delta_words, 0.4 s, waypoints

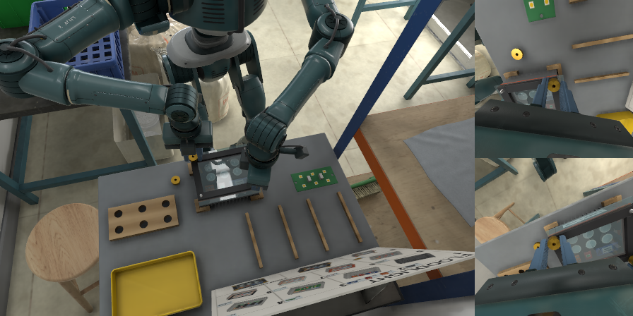R -99 660 388, 0 100 0, 100 0 6, 24. L 65 660 317, 0 100 0, -16 0 -99, 22. Base. Camera 738, 2 86 50, 100 -3 0

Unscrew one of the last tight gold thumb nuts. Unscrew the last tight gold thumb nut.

R right 1 ccw 51 open 15 L ccw 46 open 14 B500500500
